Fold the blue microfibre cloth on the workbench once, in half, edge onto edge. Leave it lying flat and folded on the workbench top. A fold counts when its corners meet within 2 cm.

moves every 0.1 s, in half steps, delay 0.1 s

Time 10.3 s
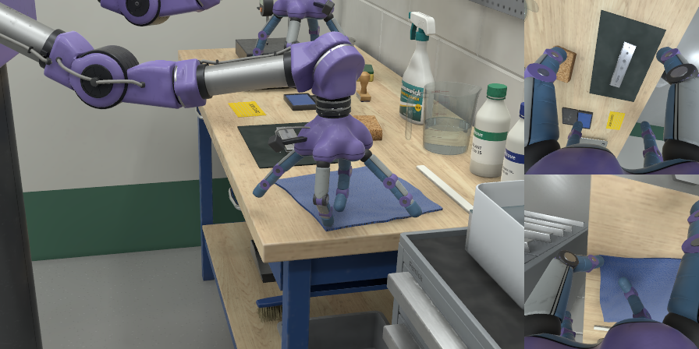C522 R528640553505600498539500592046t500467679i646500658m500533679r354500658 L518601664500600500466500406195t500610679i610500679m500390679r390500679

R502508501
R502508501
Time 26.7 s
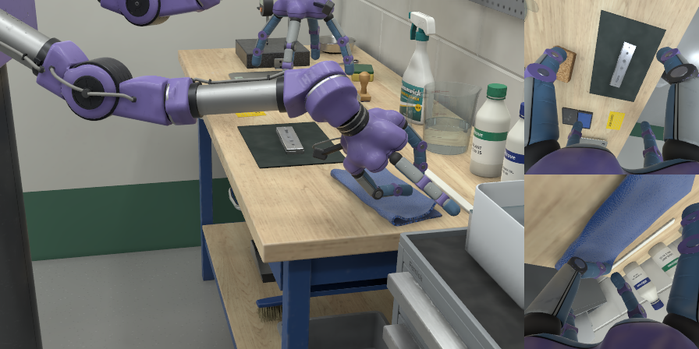C522 R564628565565572525567431526004t500486675i637500664m500510673r364500666 L518601664500600500466500406195t500610679i610500679m500390679r390500679

R440430482
R423444470i503500498r495500496
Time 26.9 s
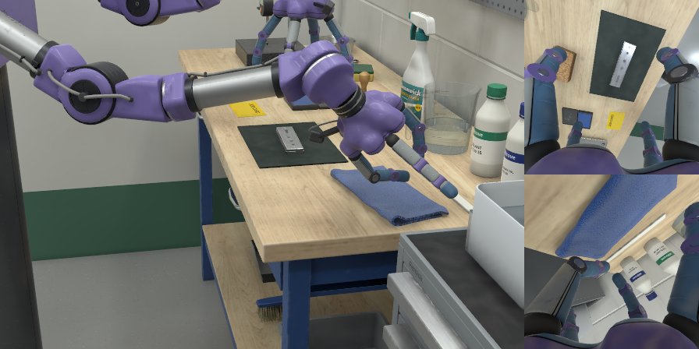C522 R561622565565572525567431526018t500480678i643500660m500518677r359500662 L518601664500600500466500406195t500610679i610500679m500390679r390500679

R413460454
R412470440
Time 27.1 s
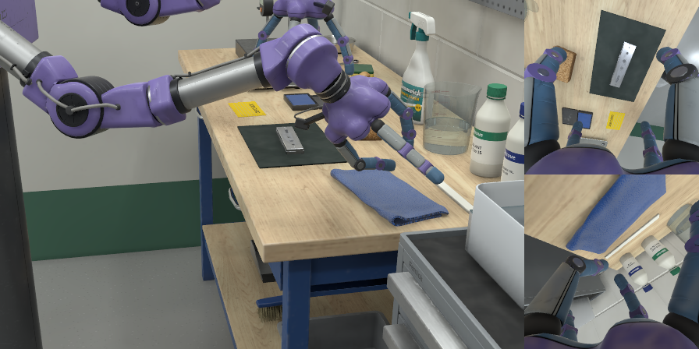C522 R551614561565572524567430526023t500478679i646500657m500521679r356500659 L518601664500600500466500406195t500610679i610500679m500390679r390500679

R419480435r498500498
R431488438
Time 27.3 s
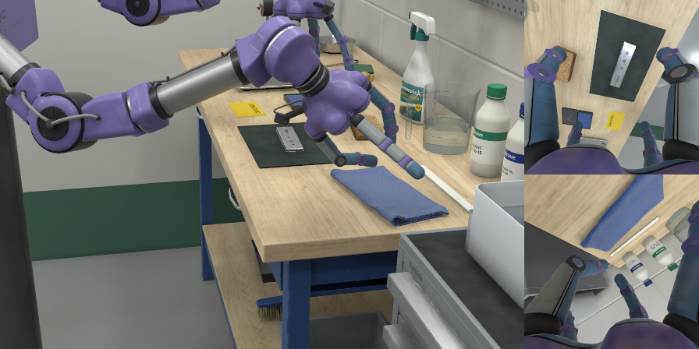C522 R544612556565572524567430526024t500478679i646500657m500522679r356500659 L518601664500600500466500406195t500610679i610500679m500390679r390500679

R455494460
R482498483r497500497
